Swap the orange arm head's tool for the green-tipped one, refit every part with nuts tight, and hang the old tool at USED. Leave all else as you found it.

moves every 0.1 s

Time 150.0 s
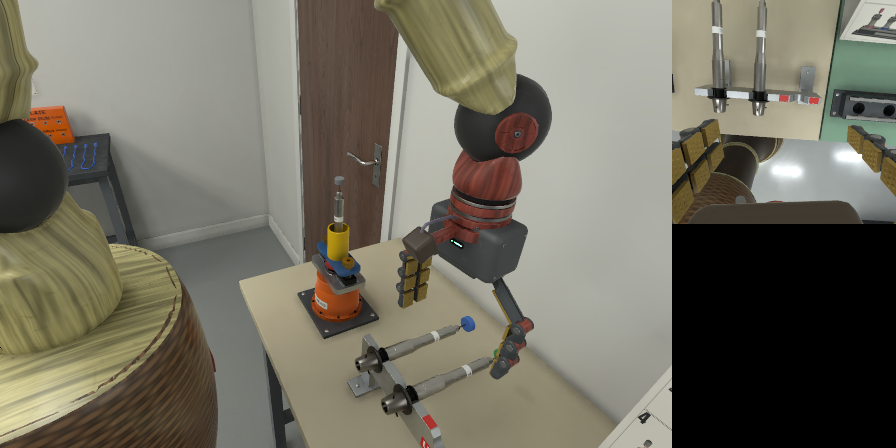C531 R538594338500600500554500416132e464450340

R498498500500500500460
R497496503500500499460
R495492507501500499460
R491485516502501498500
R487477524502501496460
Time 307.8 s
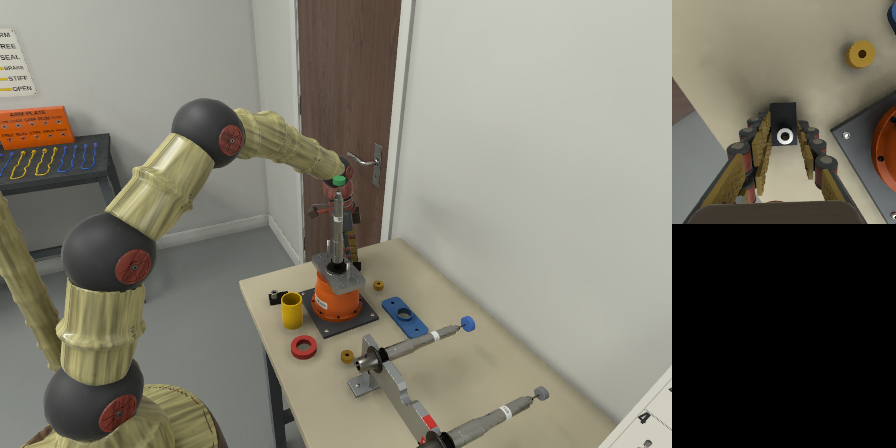C531 R512664476516599499493501400029e448548398

R500495499
R499491498
R498480496500503500500
R497469492500508500500
R494455487500515500500
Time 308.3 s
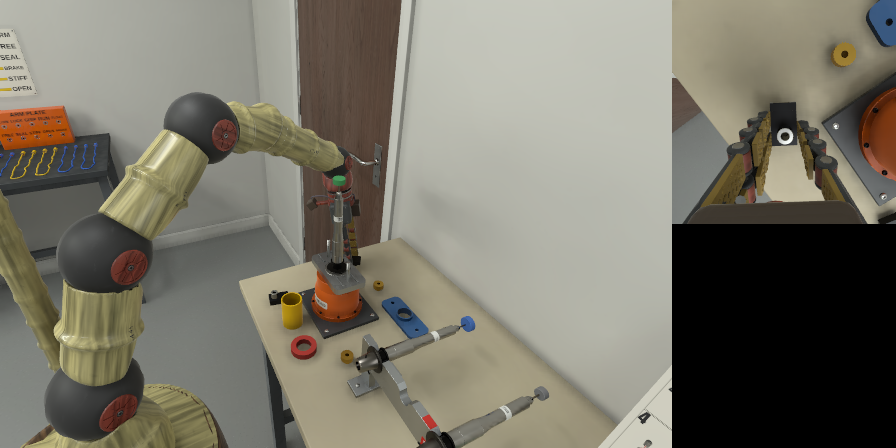C531 R512656474515599498486501401029e447545396

R491447481500521500500
R489442476500527500500
R487441472500532501500
R486441470499535501500
R485444468499535501500
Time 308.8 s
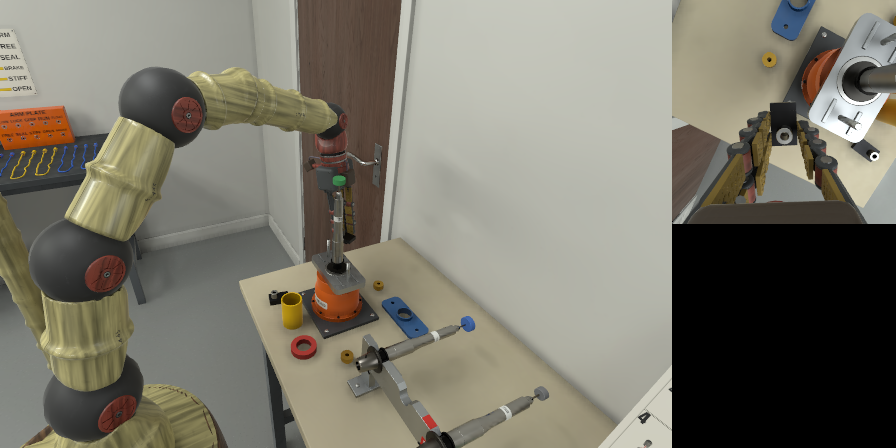C531 R506630463513599493443501418029e439535384

R485454467499533500500
R484465466499530500500
R486480470499524501500
R489491476500518501500
R493500484499510501500
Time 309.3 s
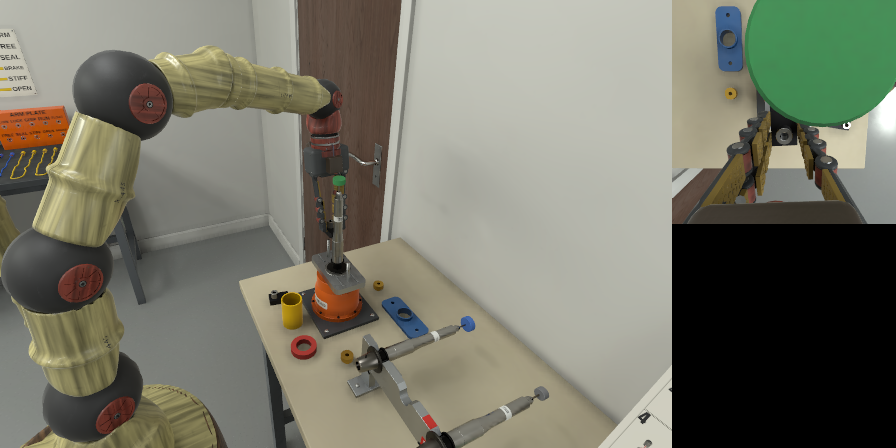C531 R498616447507599487411500454029e433529373

R497502492499504500500
R499501497
hold
R499498498
hold
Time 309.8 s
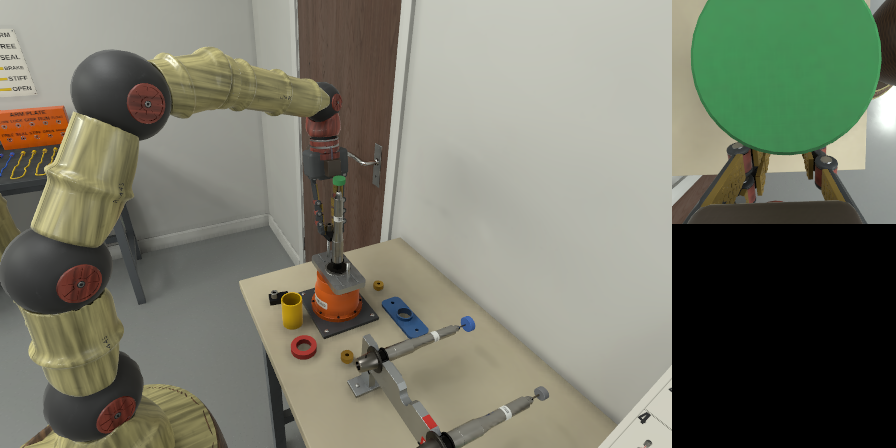C531 R498617446506599486410500456029e432529372

hold
hold
R500499499
R499501499
R499504498
R499507498
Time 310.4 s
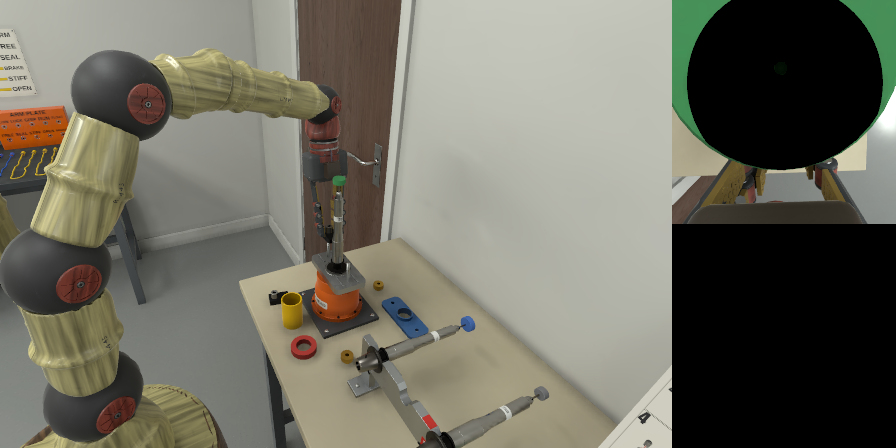C531 R497619446506599486410500456029e432529372

R499511498
R500514499
R500516499
R500515499
R500515498
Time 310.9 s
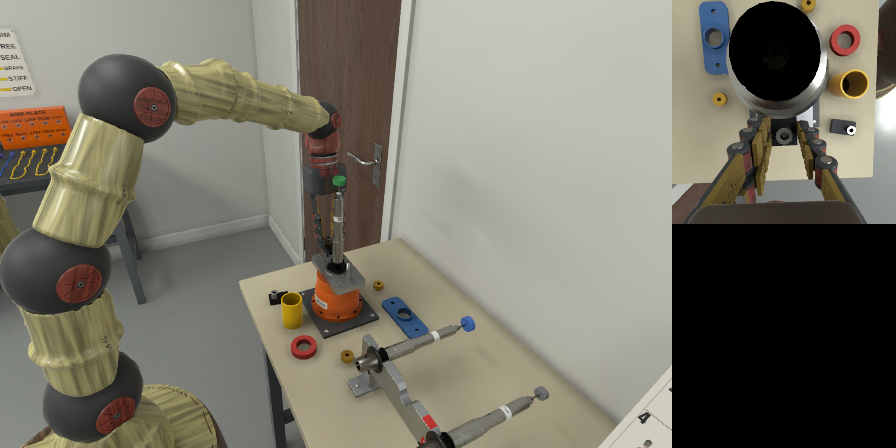C531 R497627446506599486410500456029e434530374

R500514499
R500512499
R500508499
R500505499501501499500
R500502499
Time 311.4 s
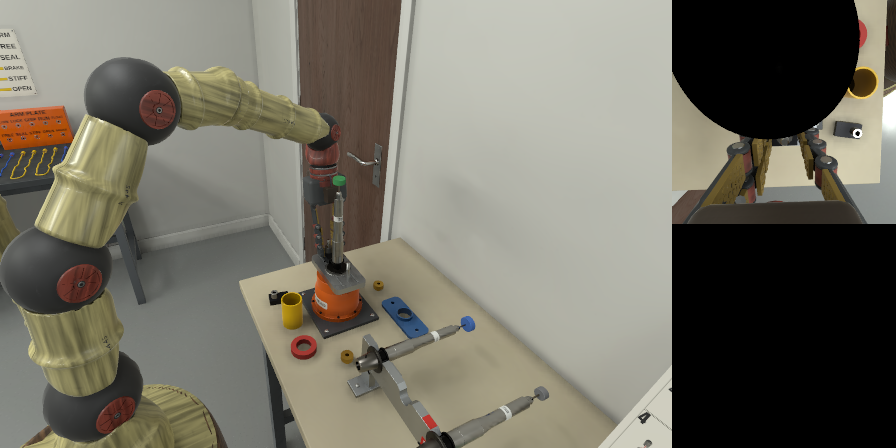C531 R497633446507599487410500456029e434531375

R500500499
R500499499500500500500
hold
hold
R500499499500500500515
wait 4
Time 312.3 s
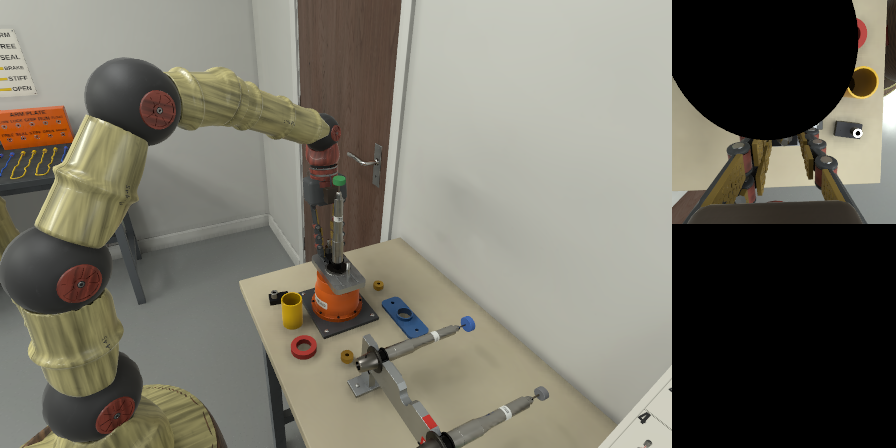C531 R497633446506599486410500456029e435531375

hold
hold
hold
hold
hold
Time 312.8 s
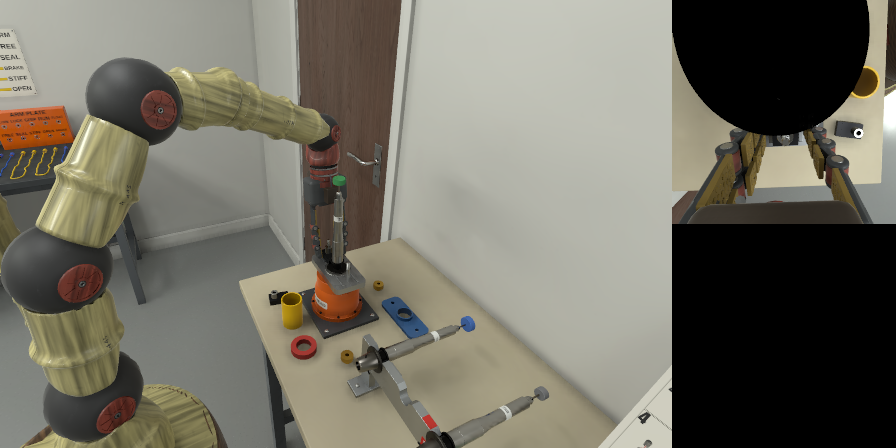C531 R498633446506599486410500456044e434531375

R499497498
R500495498
R499490499500499500500
R498484501500498500500
R493480505500493500500
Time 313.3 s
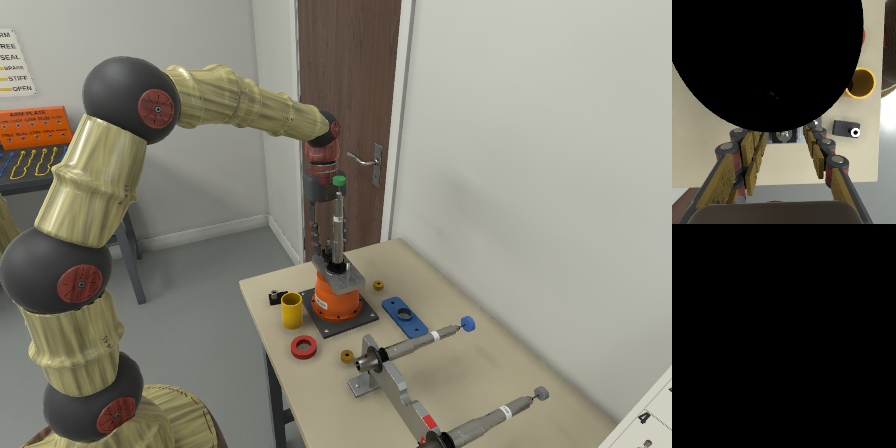C531 R497630447507599486411500455044e434531374

R487480511500487500500
R479485516500480500500
R473493519501474500500
R470503514501469500500
R470512505500467500500
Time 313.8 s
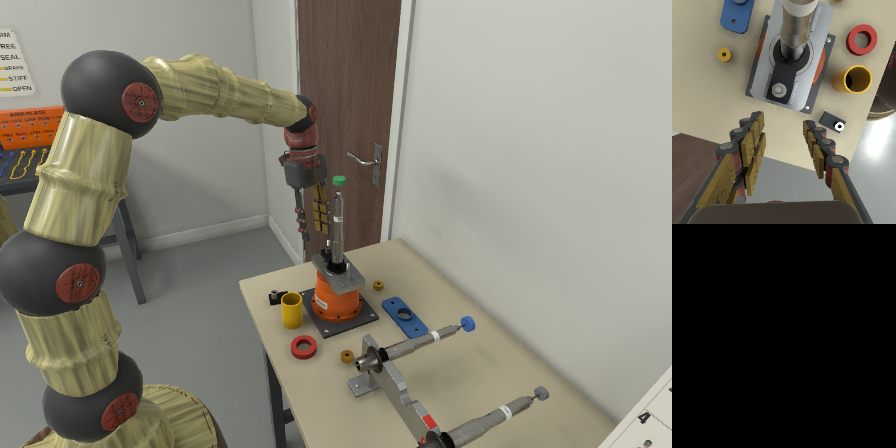C531 R488625454511599490429501429044e428529373

R470520494500466500500
R472526484500465501500
R473530477500465501500
R473531475501465501500
R474531476501468501500
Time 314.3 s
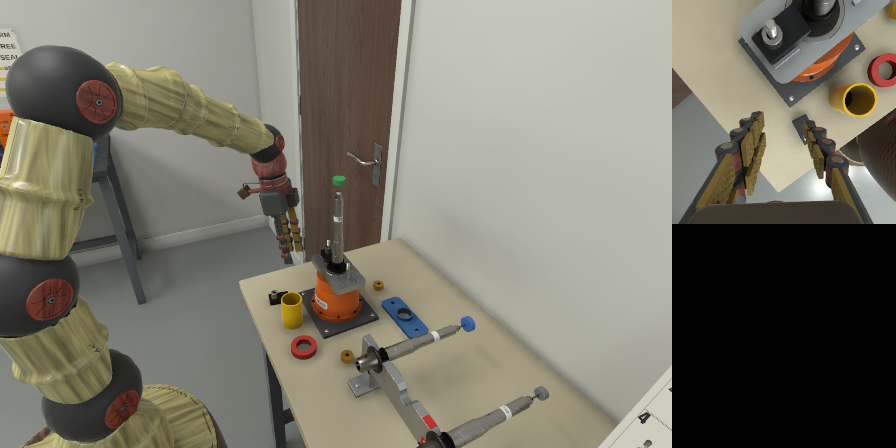C531 R473638449516599498483500401044e420527363

R477530478500471501500
R482528482500477500500
R487523487500483500500
R492516492500490500500
R496510496
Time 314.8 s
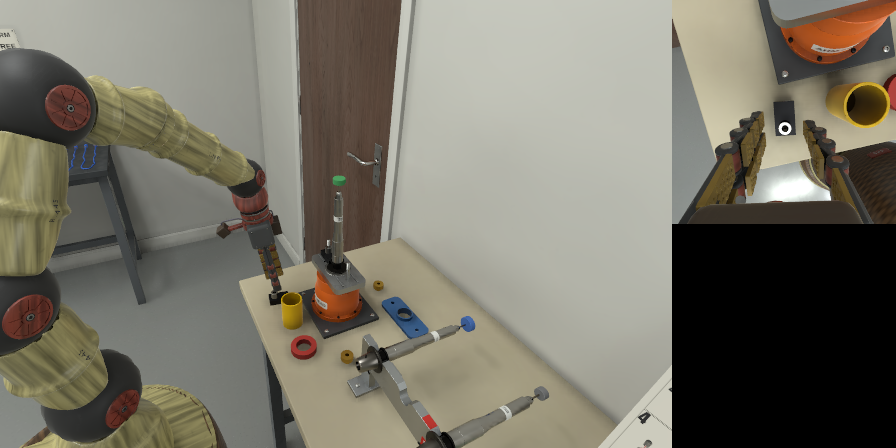C531 R463653440515599505527501404044e417527357

R499505498500499501500
hold
hold
hold
R500501499
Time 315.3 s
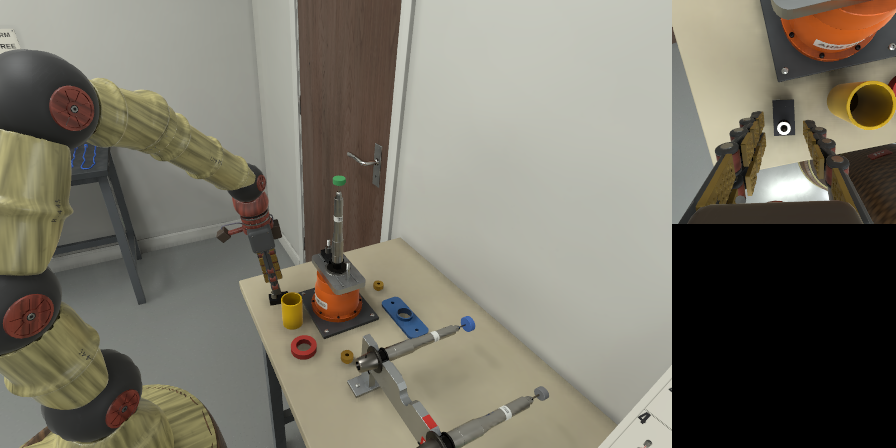C531 R463655440514599505528501404044e418527358

R500505499
R500512499
R500516499
R500517498
R500513499
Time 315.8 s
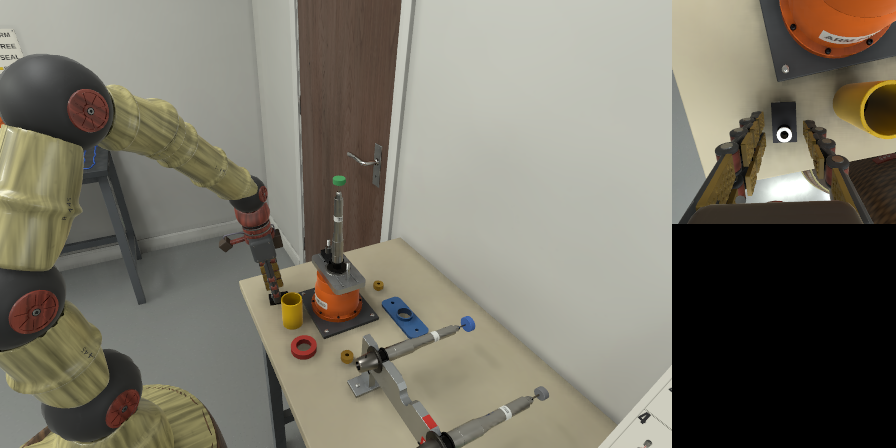C531 R463662440514599505528500404044e419529362

R500508498
R499504498
hold
hold
R500498499
hold
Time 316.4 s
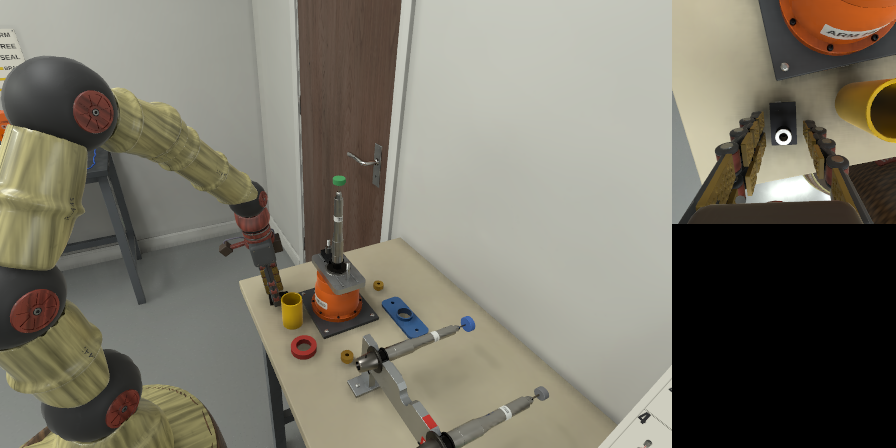C531 R463664440514599505528501404044e420529363

R500499499500500499473
hold
hold
R500498499
hold
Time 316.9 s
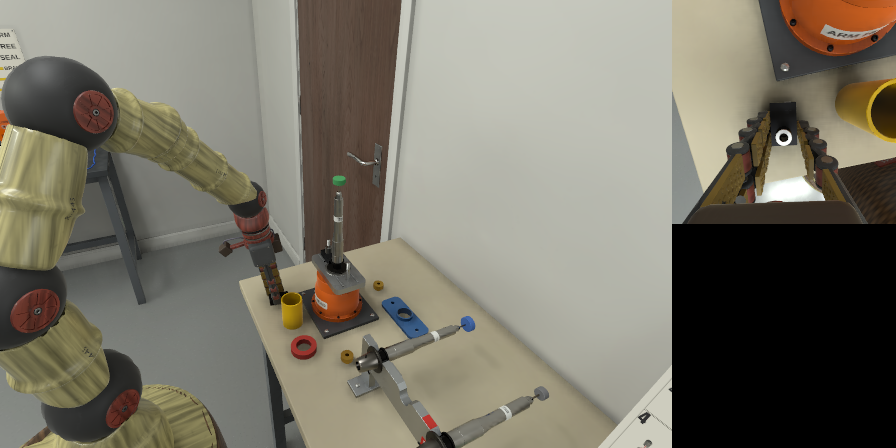C531 R463664440515599505528500404029e420530363

hold
hold
hold
R500497499
R500495499
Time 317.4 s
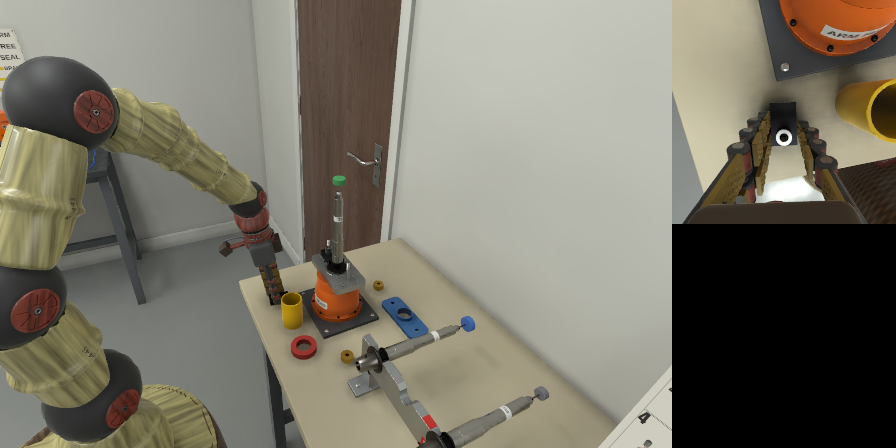C531 R463664440515599505528500404029e420530363

R500489499
R499477499500498500500
R499465498500495500500
R501452496500490500500
R504445491500484500500
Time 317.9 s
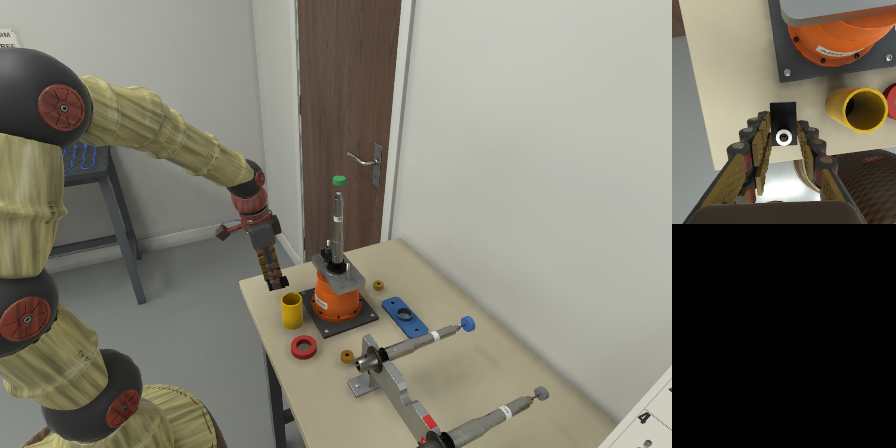C531 R464649439515599506537500407029e417527355

R509448481500476500500
R515458469500471500500
R522471455500468500500
R527479446499467500500
R530485441499467499500
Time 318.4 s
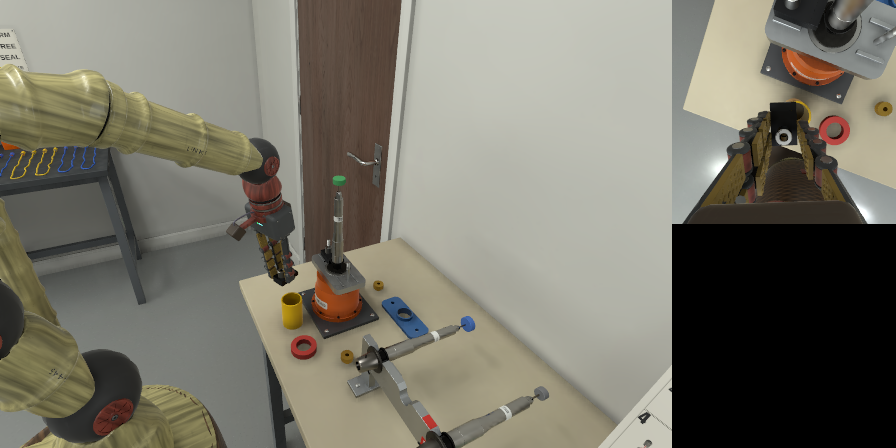C531 R473632419509599514580502440029e407524336

R531485443499468499500
R532482456498468499500
R534477473498467499500
R537471498498467499500
R539467517499467499500
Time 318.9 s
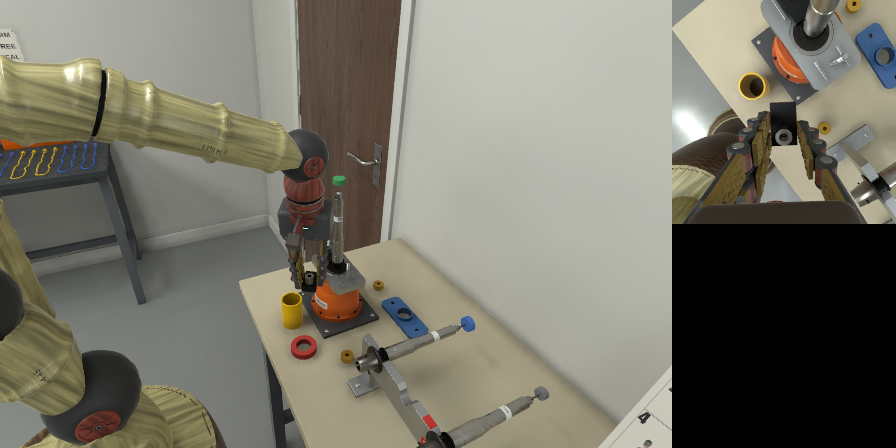C531 R490621406501599517600501493029e405523338

R540464531499467499500
R538465536500469499500
R532477533501473499500
R525492526502478499500
R516507515501486499500
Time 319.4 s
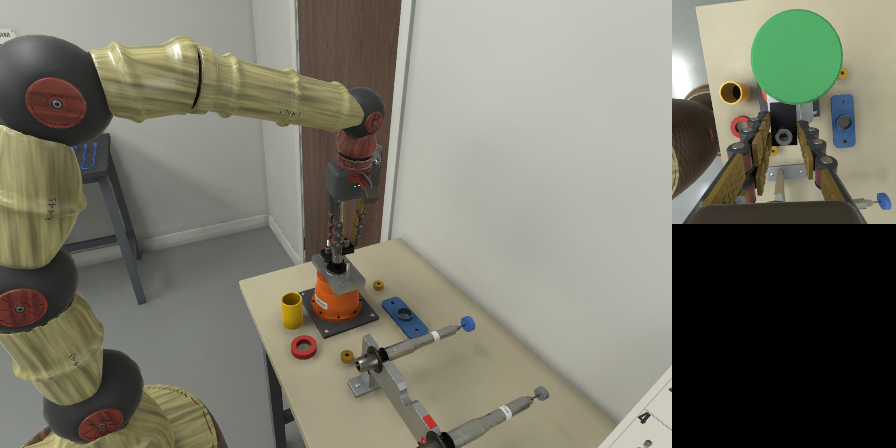C531 R507611422494599515591500540029e426523352

R508515507501493499500
R503515502
R500510500
hold
hold
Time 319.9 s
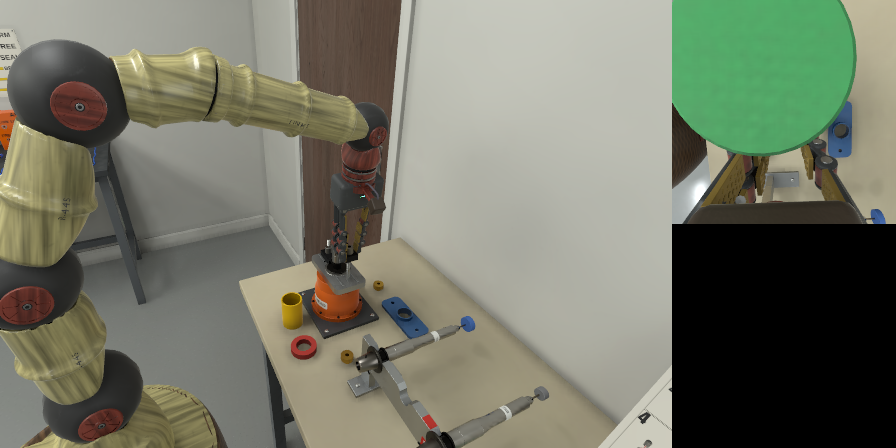C531 R509617423494599515590499544029e429524354

hold
R500498498
hold
hold
hold
R500499498
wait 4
R500500499
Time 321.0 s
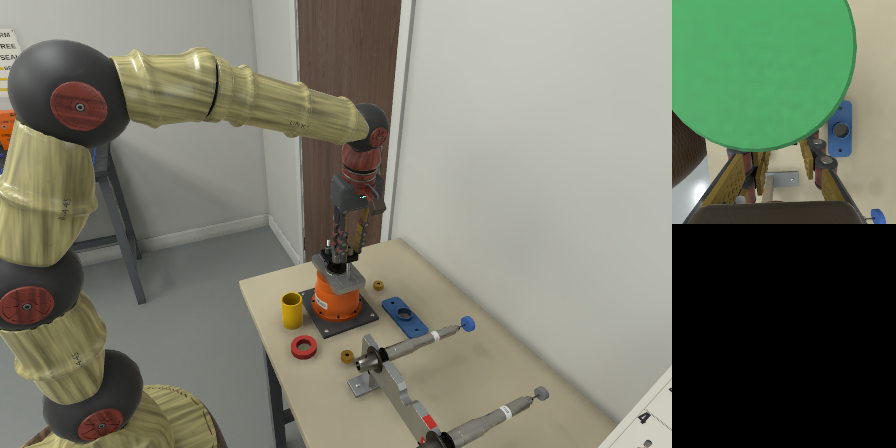C531 R509617423494599515590499543029e429524354

R500504499501499501500
R499509499
R499512498
R499514498
R500515498
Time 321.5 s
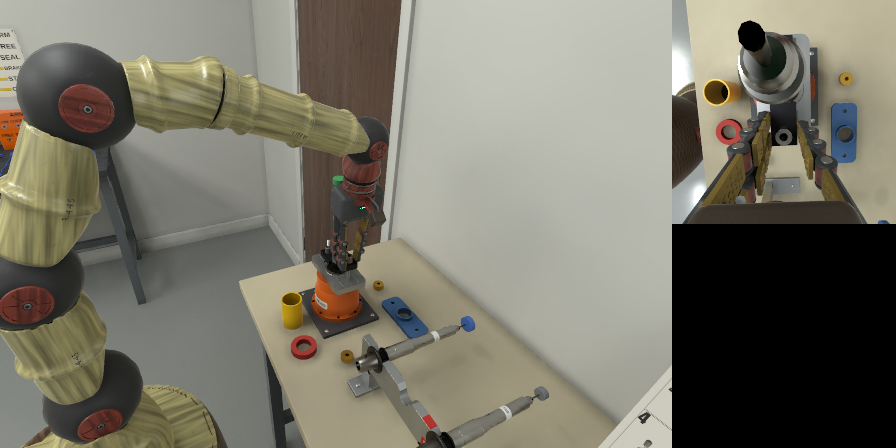C531 R509623423493599516590499544029e431525355

R500516499
R500515499
R500513499
R500511498
R500509499
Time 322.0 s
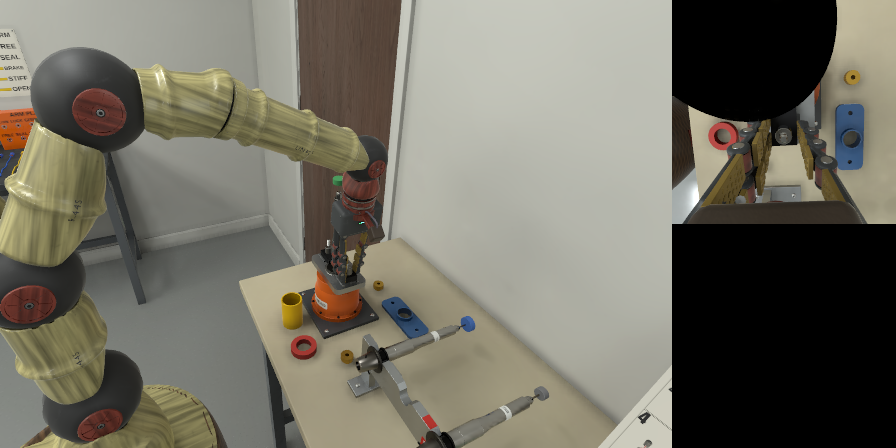C531 R509631423493599516590499544029e433526357

R500505499
R500502499
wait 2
R500499499500500500540
R500499499500500500540
R500499499500500500540
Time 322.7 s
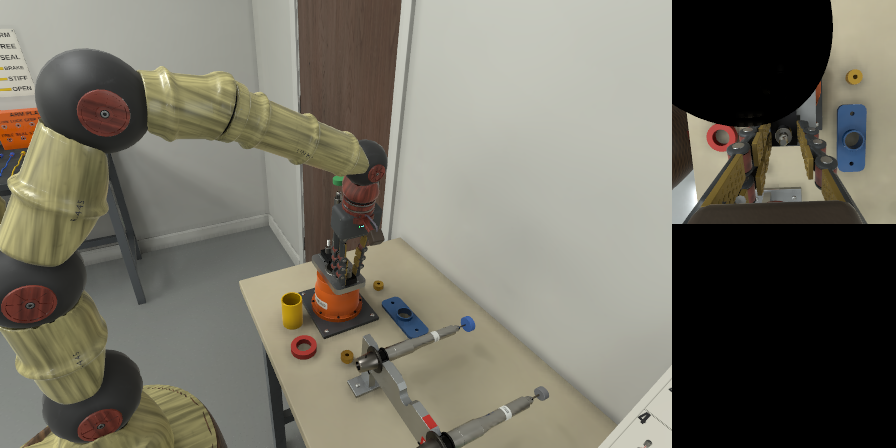C531 R509633423493599515590500544029e433527357

R500499498500500500540
R500499498500500500540
R499499498500500500539
R499498499
hold
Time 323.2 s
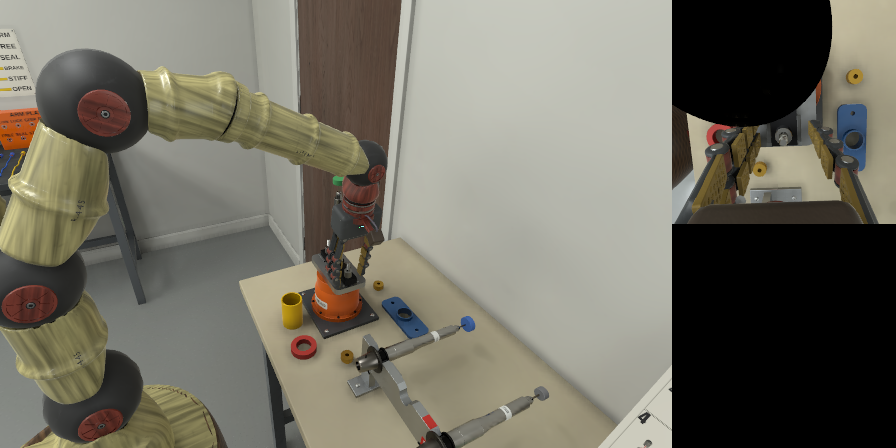C531 R509633423493599515590500544061e433527357

hold
hold
hold
R500495498
R500492498
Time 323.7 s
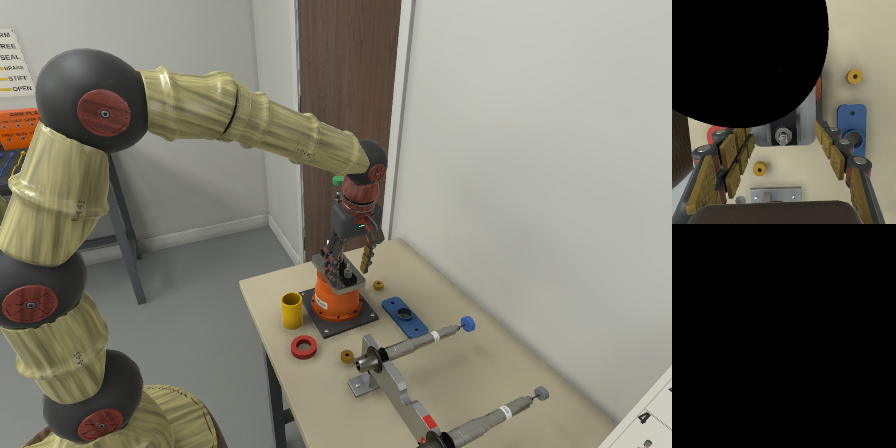C531 R509632423493599515590500544072e433527357

R500487496501501500500
R499485492502503500500
R498489484503506501500
R498497475504510502500
R498510466505514502500
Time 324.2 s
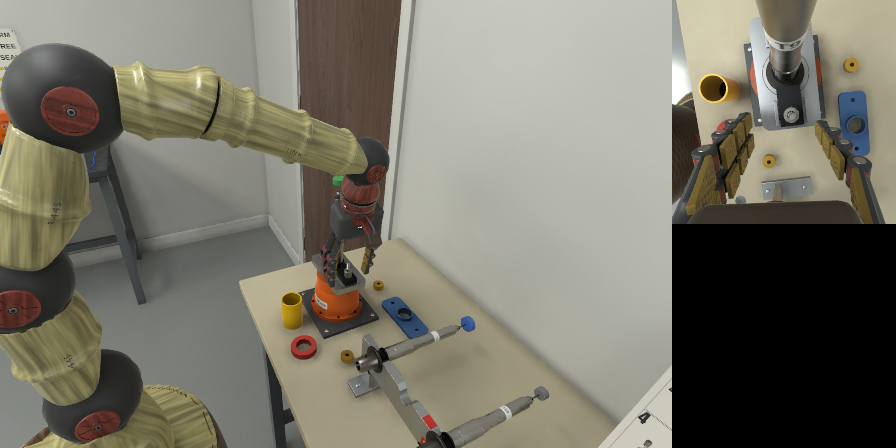C531 R508629416493598521594499534071e429525353

R496519461506517502500
R491525462506518502500
R485526467507519502500
R476526476507519501500
R468526484507518500500
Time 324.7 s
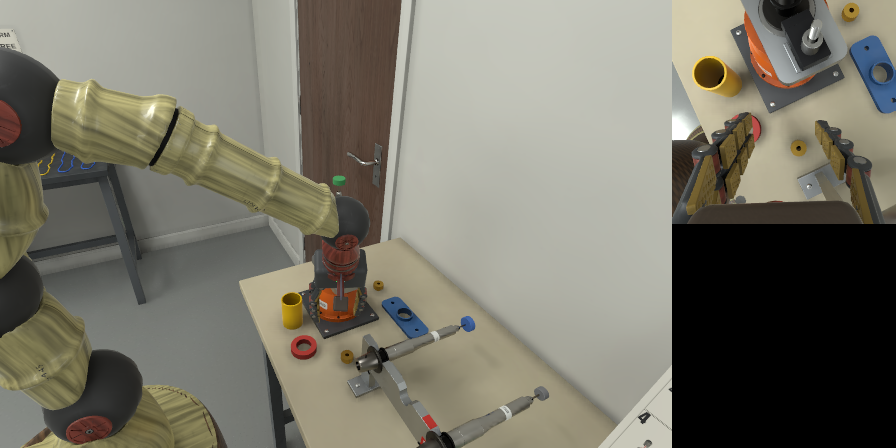C531 R501642400500594535600500502071e418525344

R462526490506517500500
R462526493506517500500
R469524495505514499500
R477520497503510499500
R487514498502505500500
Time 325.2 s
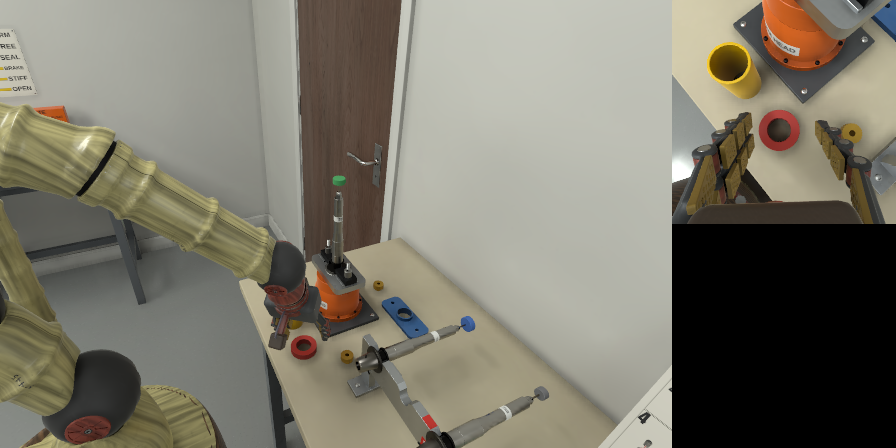C531 R485655398510590541597499477072e404527338

R494508499
R498504498
R499500498500500500500
hold
R500498499
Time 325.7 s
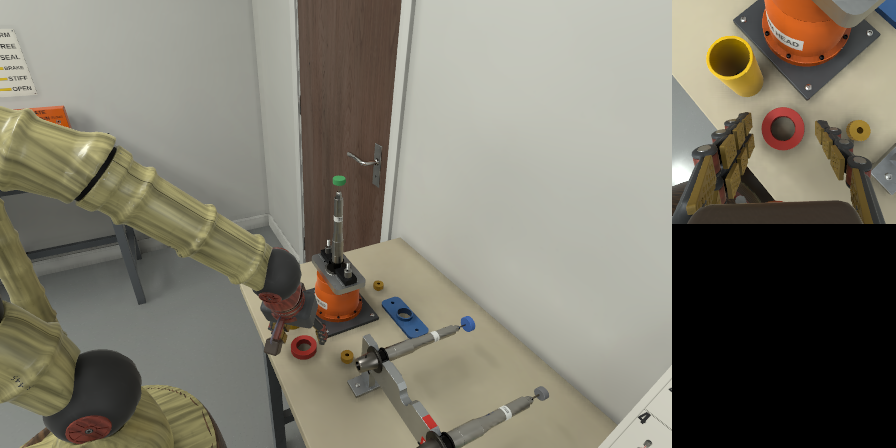C531 R485657398511590542597500476071e403528338

hold
hold
R500499500
hold
hold
hold
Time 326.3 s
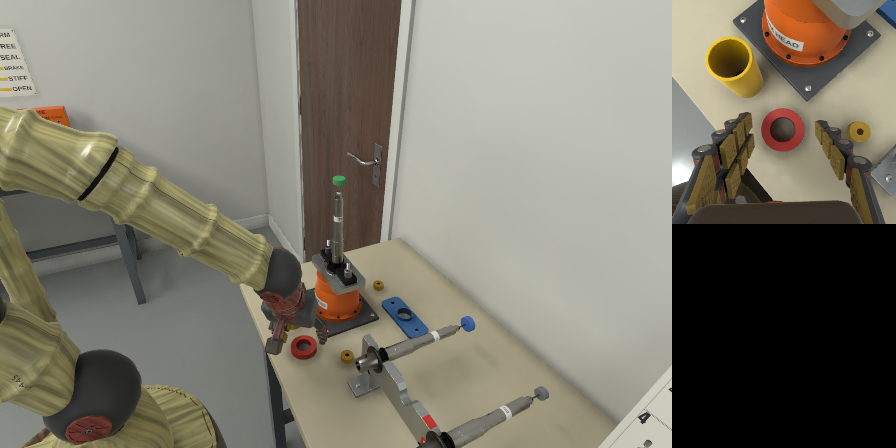C531 R485657398510590542597500477072e404528338

R499502499
R499507499
R498512499
R498514499
R499512498
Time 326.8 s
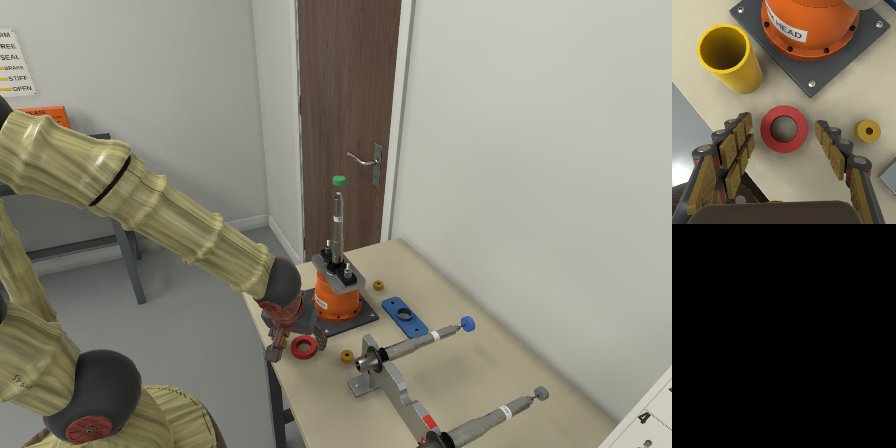C531 R484663398510590542597500477071e407529340

R500507499
hold
hold
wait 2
R499499499500500500472
hold
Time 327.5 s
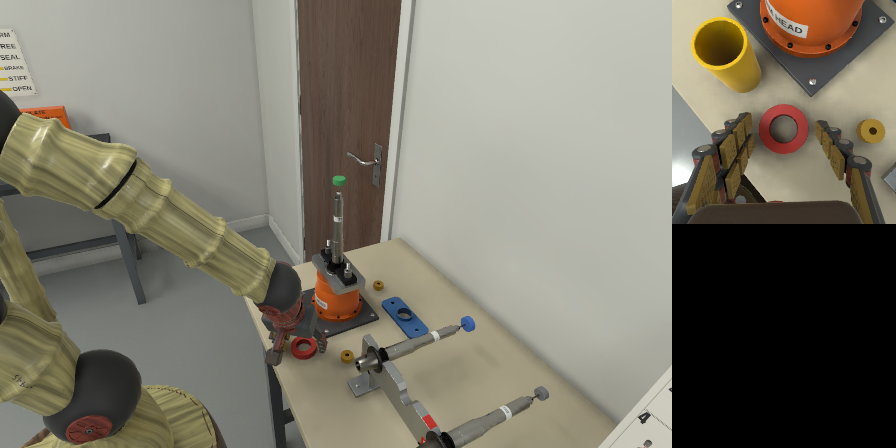C531 R485664398510590542597500477071e408529340

hold
R500498499
hold
hold
hold
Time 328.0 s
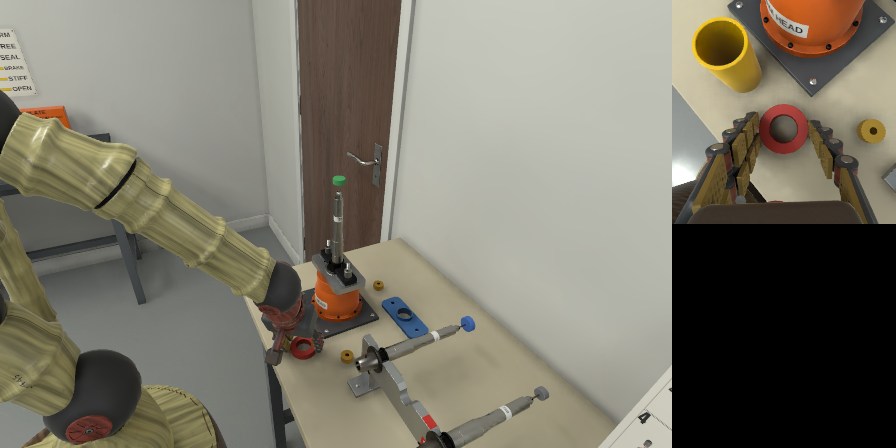C531 R484664398510590542597500477056e408529340

hold
hold
hold
hold
R500496499
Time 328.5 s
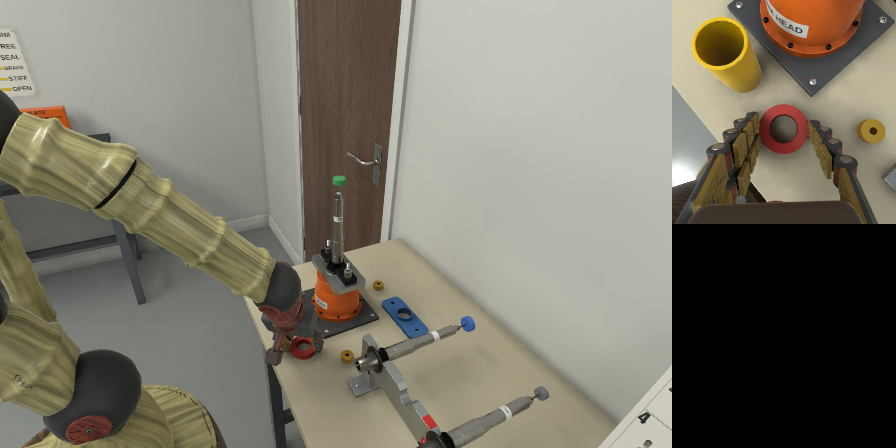C531 R484664398510590542597500477055e408529340

R500491499
R501481501500498500500
R502471503500496500500
R503459506500494500500
R504451507500492501500
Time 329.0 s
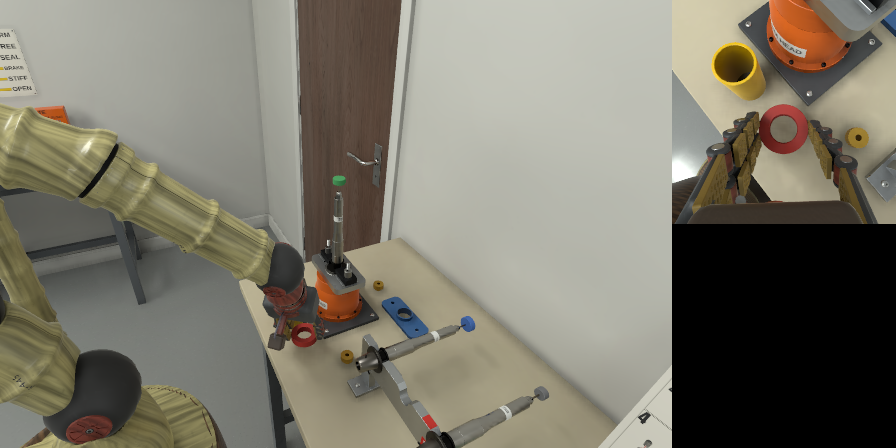C531 R485653400509590542598499481055e403527338

R505445509500491501500
R506443510500490501500
R506442510501490500500
R506442510501490500500
R506442510501490500500
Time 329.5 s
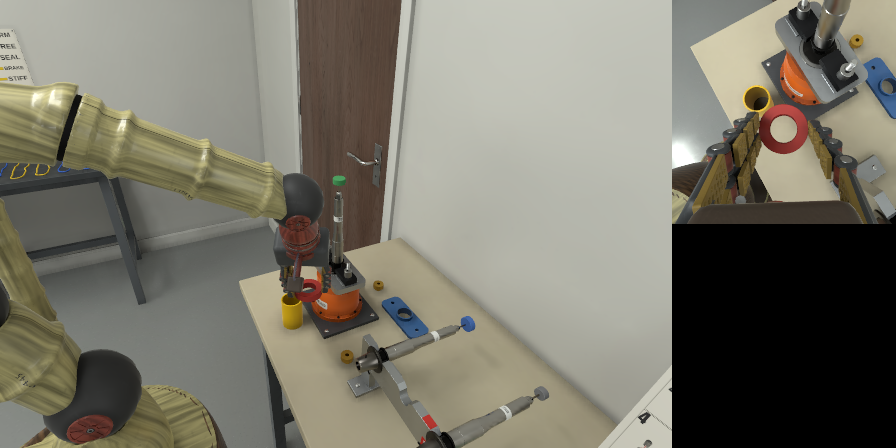C531 R488625405502590543600499498055e398524336

R506442510500489500500
R506442510500489501500
R506443510500490501500
R506443510501490501500
R505442510501490500500
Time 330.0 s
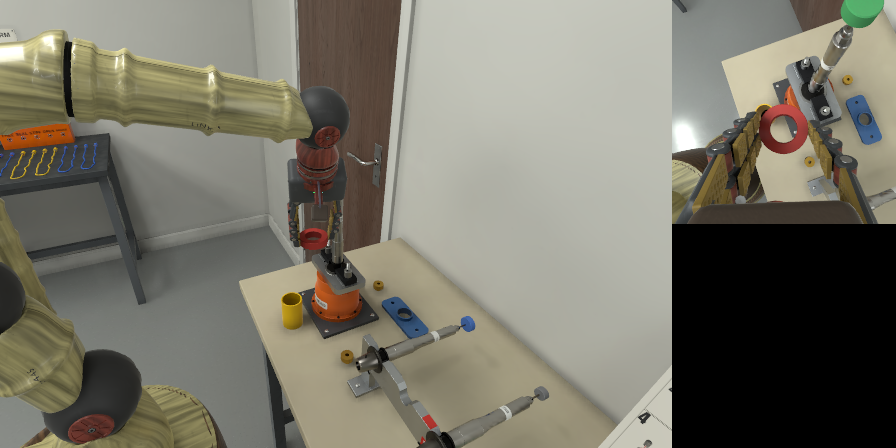C531 R491596410493591542599500516055e401522337

R505443511501490500500
R506445512501489500500
R510453518501489500500
R514463524501490501500
R518478532501490501500
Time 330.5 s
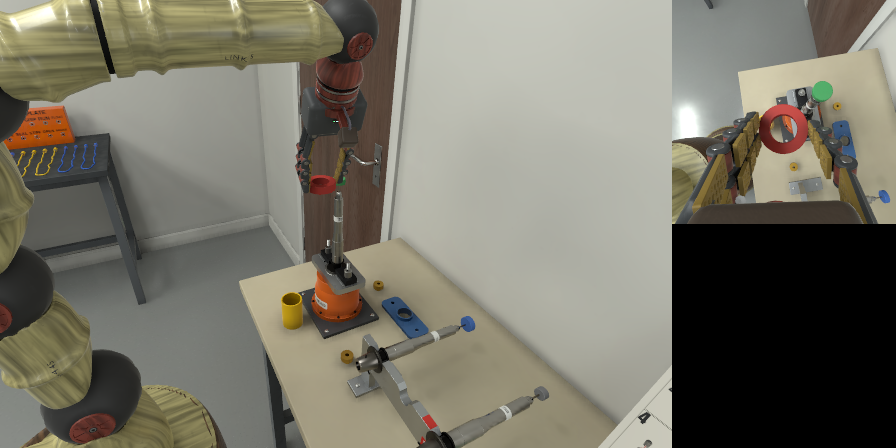C531 R494572417487591540595499532055e413520343

R520489535501491500500
R518499532501493500500
R513503524501495500500
R507504513
R502503505501499499500
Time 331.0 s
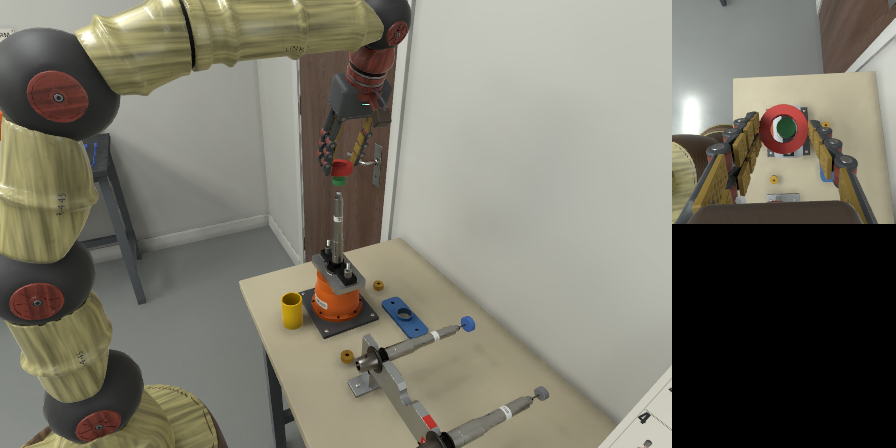C531 R503570432481591538590500544055e428522352

R500501500
hold
hold
hold
hold
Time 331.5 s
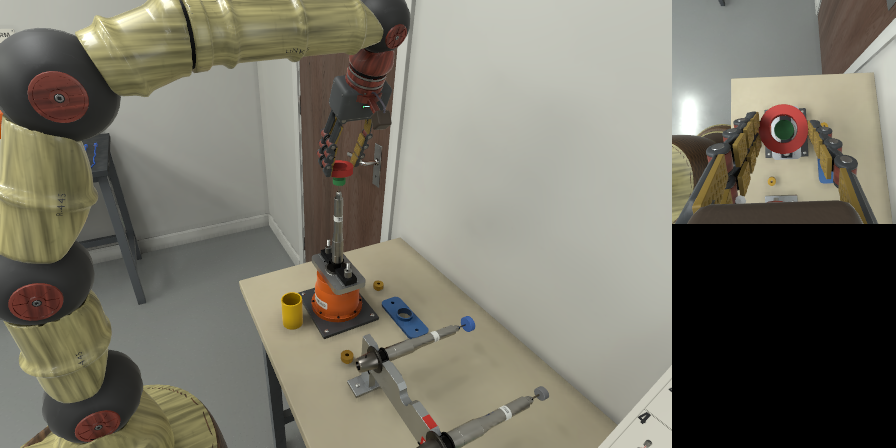C531 R504571433482590539590499544055e428522352

hold
R499498497
R499498497
hold
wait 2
R500501498
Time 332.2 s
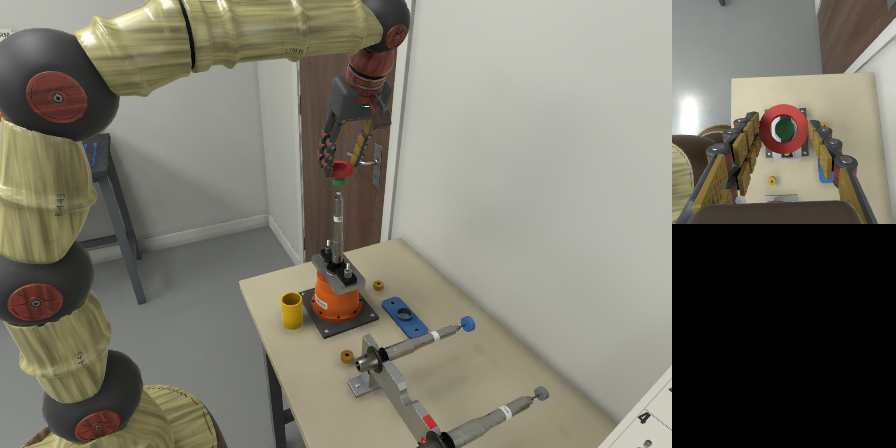C531 R503571433482590539590499544055e427522352

R500504498501499501500
R500512499
R501520499
R500530499
R499537498
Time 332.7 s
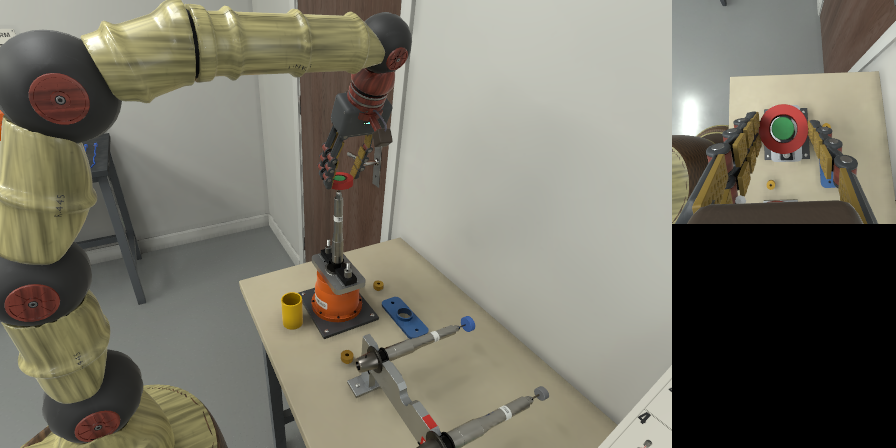C531 R504577433480590539589500545055e428522352

R499546498
R499552498
R500556499
R499556499
R499552498
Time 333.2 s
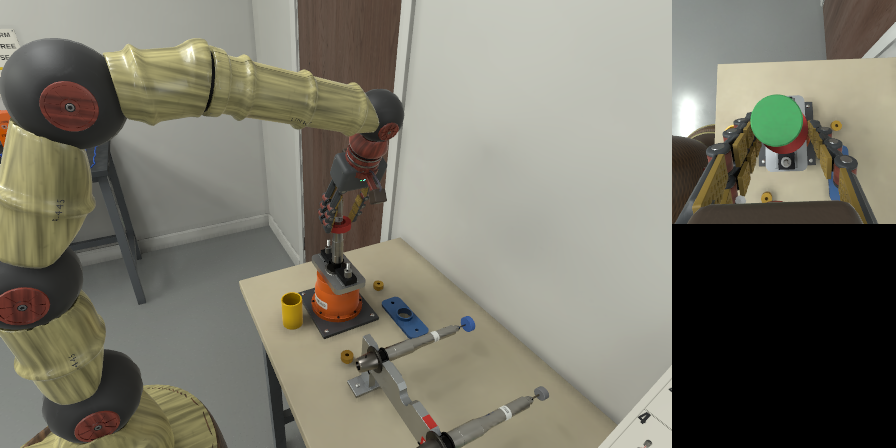C531 R504604433480590539589500545055e430524353

R499547498
R500536498
R499525498
R499515498
R499511498
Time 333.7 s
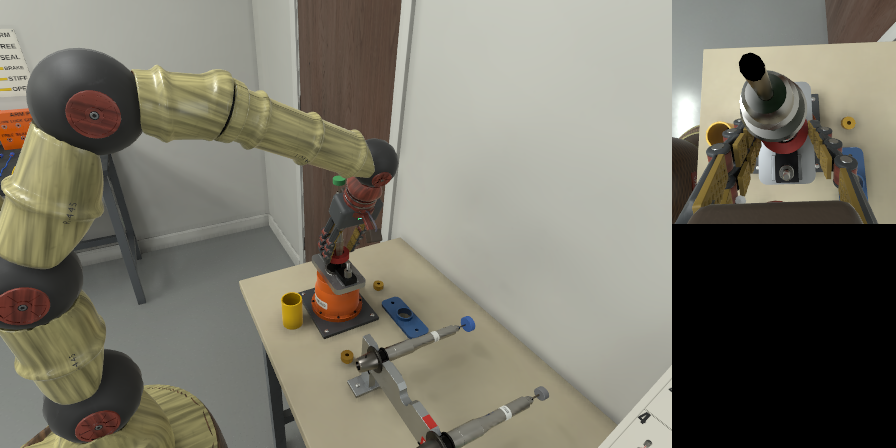C531 R504625433481590539589500545055e433526355

R500508499
R500508499
R500506499
R500503499
R499500498
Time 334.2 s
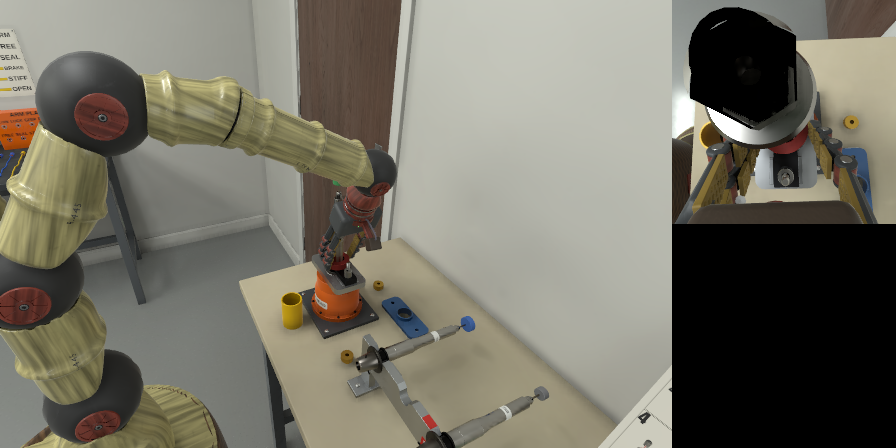C531 R504629433481590539589500545055e434527356

hold
hold
hold
R500500499500500500517
hold
hold
